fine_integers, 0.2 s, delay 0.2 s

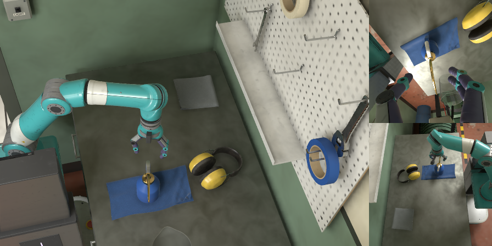R -111 -382 237, -16 6 -98, -35 -94 0, 65, tips 0 -40 122, 10 39 124, -10 39 123. Camera -935 -190 1629, 53 -19 -82, -26 -96 6
-11109,-38233,23711,-30525,5524,2688,6470,0,-3992,12221,967,3927,12351,-967,3909,12323

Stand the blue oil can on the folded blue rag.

-10903,-38293,24903,-30483,5518,2688,6520,0,-4076,12208,967,3977,12347,-967,3937,12323
